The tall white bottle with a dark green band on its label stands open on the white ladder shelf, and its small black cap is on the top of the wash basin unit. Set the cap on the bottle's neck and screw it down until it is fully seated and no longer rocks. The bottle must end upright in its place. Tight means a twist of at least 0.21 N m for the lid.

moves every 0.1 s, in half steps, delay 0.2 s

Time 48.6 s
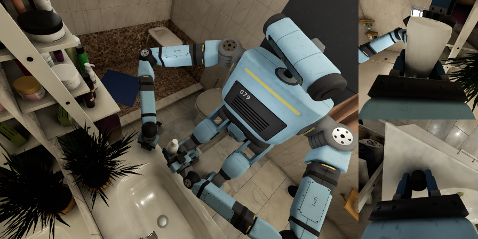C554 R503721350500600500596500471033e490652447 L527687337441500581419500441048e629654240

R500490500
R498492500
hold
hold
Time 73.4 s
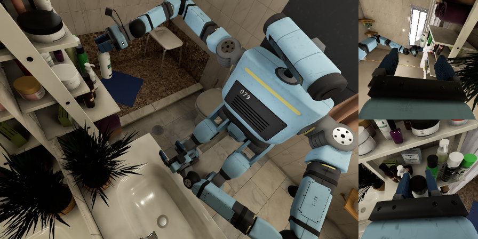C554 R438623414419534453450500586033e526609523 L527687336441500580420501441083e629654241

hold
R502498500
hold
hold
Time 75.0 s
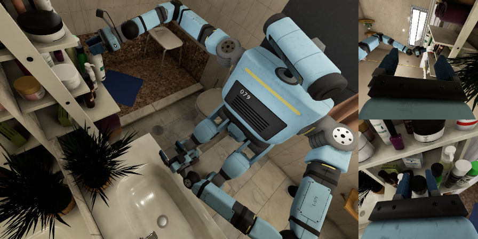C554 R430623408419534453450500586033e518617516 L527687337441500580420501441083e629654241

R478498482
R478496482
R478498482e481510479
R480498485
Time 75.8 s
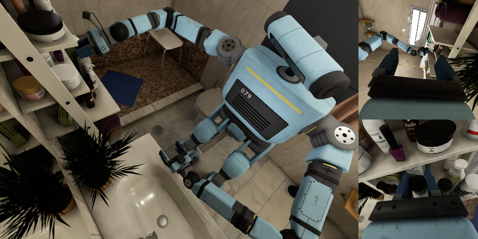C554 R422624401419534453450500586033e510623508 L527687337441500580420501441083e629653241

R500508498
R502506500
hold
hold
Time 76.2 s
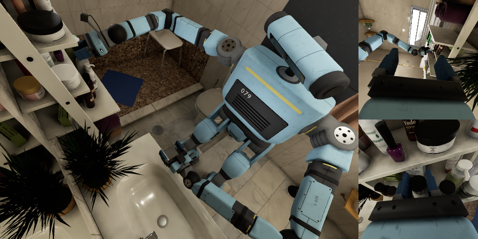C554 R420626400419534453450500586033e509625507 L527687336441500580420501441083e629653241

hold
R500500500500500500514
R500500500500500500513
hold
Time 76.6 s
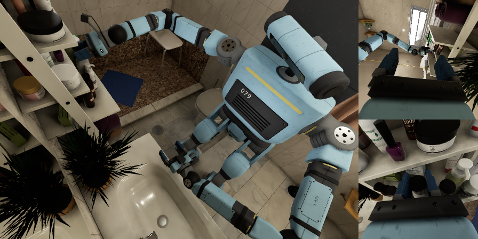C554 R420626400419534453450500586033e509625507 L527687336441500580420501441083e629653241

hold
hold
hold
hold
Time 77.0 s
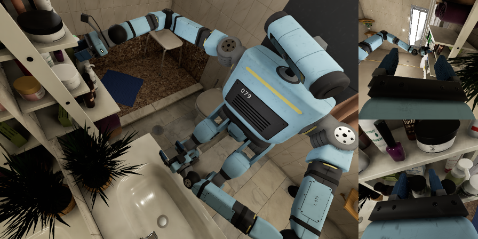C554 R420626400419534453450500586046e509625507 L527687336441500580420501441083e629653241

hold
hold
hold
hold
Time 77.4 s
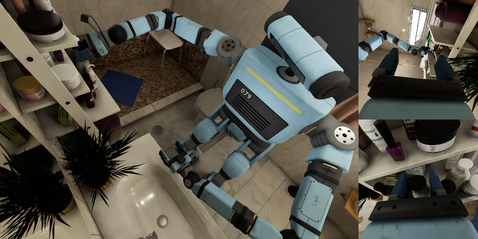C554 R421626400419534453450500586046e509625507 L527687336441500580420501441083e629653241

R498500500
hold
hold
hold
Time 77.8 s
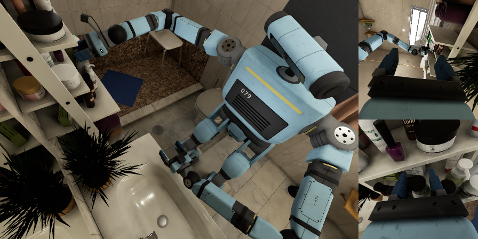C554 R420626400419534453450500586046e509625507 L527687337441500580420501441083e629653241

R504498503
R510496504
R515494508
R519492511
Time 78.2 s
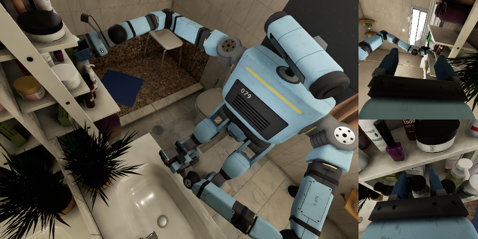C554 R421625400419534453450500586046e510624507 L527687336441500580420501441083e629653241

R524490516
R529486519
R537484522
R543484523
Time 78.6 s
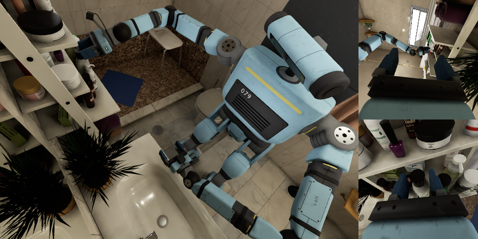C554 R426623404419534453450500586046e513620512 L527687336441500580420501441083e629653241

R543484523
R541484521500500500540
R539482522500500498540
R539482524500500498540
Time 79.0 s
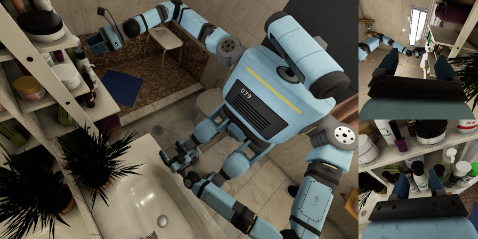C554 R436620409418534453450500587046e520612518 L527687336441500580420501441083e629653241

R537484522500500500531
R533488519
R526490514
R521490511
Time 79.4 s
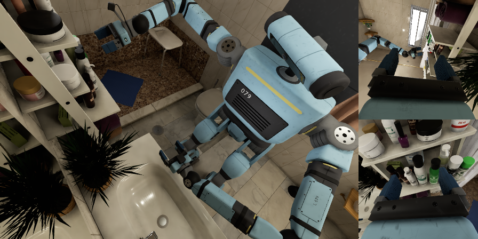C554 R444616414419534453450500587094e528604524 L527687337441500580420501441083e629653241

R515494508
R511496508
R506498503
hold
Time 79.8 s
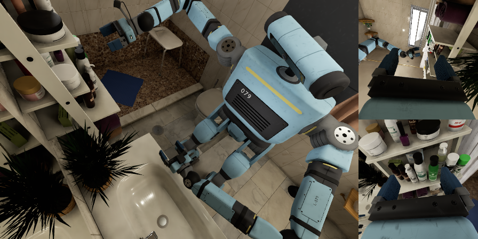C554 R447615416419534453450500587094e532601526 L527687337441500580420501441083e629653241

hold
hold
hold
hold
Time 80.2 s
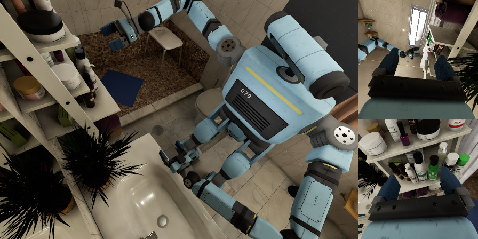C554 R447615416419534453450500587094e532601526 L527687336441500580420501441083e629653241

hold
hold
hold
hold
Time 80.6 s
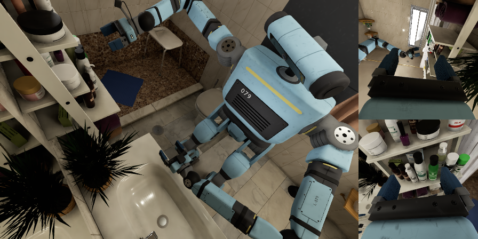C554 R447615416419534453450500587094e532601526 L527687336441500580420501441083e629653241

hold
hold
hold
hold
